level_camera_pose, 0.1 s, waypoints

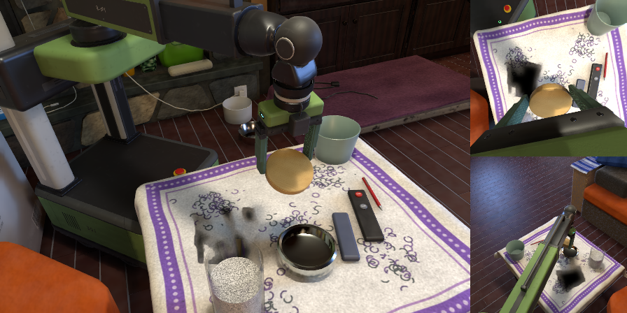R 73 429 570, -5 99 13, 94 0 34, 95. Camera 649, -4 59 81, 100 7 0
R518607393495599513594500534095

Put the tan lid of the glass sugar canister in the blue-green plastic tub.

R530605413491595530596500528085
